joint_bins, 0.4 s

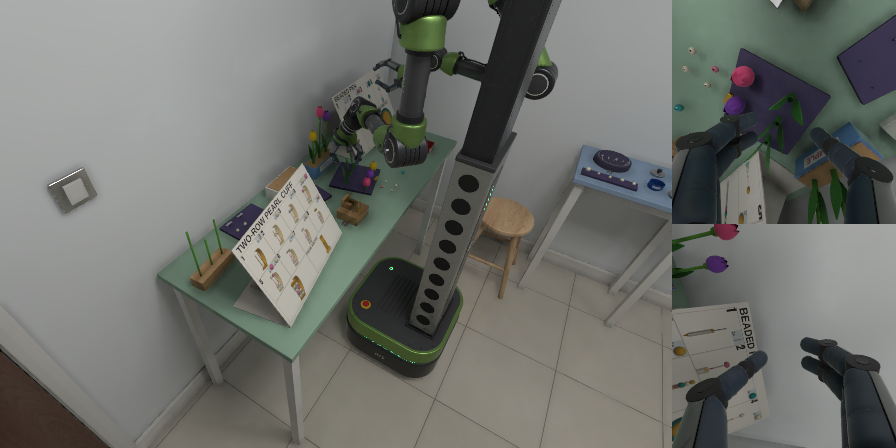R joints -3 -48 143 -1 -56 2, 380 -213 384, 98 2 -18, 18 0 98, 36, tips 0 -27 145, 12 26 147, -12 26 147. L joints -41 -10 98 -31 -75 -94, 367 18 124, -2 -19 -98, 80 59 -13, 57, tips 0 38 146, 12 -36 147, -12 -36 147. Torso joints 838. Base. Camera -267 1138 983, 38 -62 -68, -84 -54 3

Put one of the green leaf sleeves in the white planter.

128 128 128 128 128 128 72 128 128 128 128 128 128 128 128 128 128 134 91 122 154 145 116 128 128 128 128 128 128 128 128 128 128 128 128 128
